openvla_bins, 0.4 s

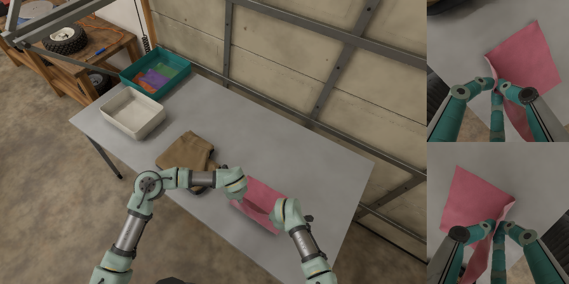R 264 313 961, 13 41 90, -58 77 -27, 0, tips 0 -11 148, 4 4 148, -5 5 148. L 97 222 1028, 12 41 91, 58 -77 27, 3, tips 0 4 149, 10 -8 148, -10 -7 148. Base. Camera 1959, 0 -56 -83

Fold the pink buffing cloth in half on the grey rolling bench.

117 140 120 128 128 128 0 128 128 128 128 128 128 128 128 128 118 141 120 128 128 128 0 128 128 128 128 128 128 128 128 128 146 128 128
